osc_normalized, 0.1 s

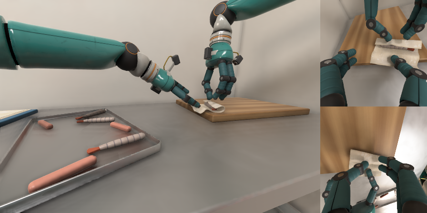R 497 -304 912, -13 14 -98, -99 3 14, 22, tips 0 -20 146, 12 19 146, -12 19 146. L 559 -254 895, 5 -85 -52, -97 9 -24, 80, tips 0 49 145, 12 -48 146, -12 -48 147. Base. Head -18 12. Camera 183 -29 956, 93 -30 -21, -31 -95 0

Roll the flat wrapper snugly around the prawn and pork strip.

[-0.005, -0.021, 0.004, -0.005, -0.033, -0.006, 0.65, 0.000, 0.000, 0.000, 0.000, 0.000, 0.000, 0.000, 0.000, 0.000, 0.000, 0.000, 0.000, 0.000, 0.000, 0.000, -0.31, 0.000, 0.000, 0.000, 0.000, 0.000, 0.000, 0.000, 0.000, 0.000, 0.000, 0.000, 0.000, 0.000, 0.000]
